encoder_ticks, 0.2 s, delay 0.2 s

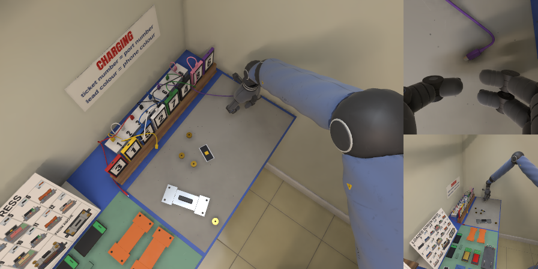R joints -10 127 -83 86 7 39 -104, 155 -1082 863, 4 -2 -100, -92 -39 -3, 19, tips 0 -22 159, 15 20 160, -15 20 160. Torso joints 596. Base. Camera 427 -610 1880, -8 -35 -94, -98 19 1
1939,3491,1109,3024,2132,2489,869,19,0,-22,159,15,20,160,-15,20,160,596,0,0,2048

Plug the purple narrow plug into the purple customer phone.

2069,3455,1111,2970,1995,2493,1235,19,0,-22,159,15,19,160,-15,20,160,596,0,0,2048
